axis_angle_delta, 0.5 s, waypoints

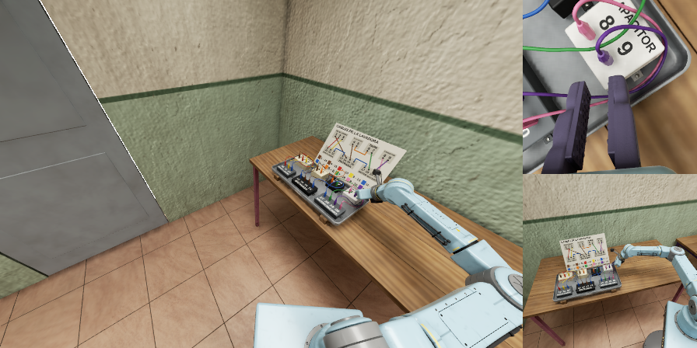R 631 -262 134, 65 14 -75, 20 -98 -1, 16. Base. Camera 25 190 744, 76 5 -64, 6 -100 0

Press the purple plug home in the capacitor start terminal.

position: 1.4 -0.1 -1.6; rotation: 0.01 -0.04 1.00 9.6
base: 0.0 0.0 0.0
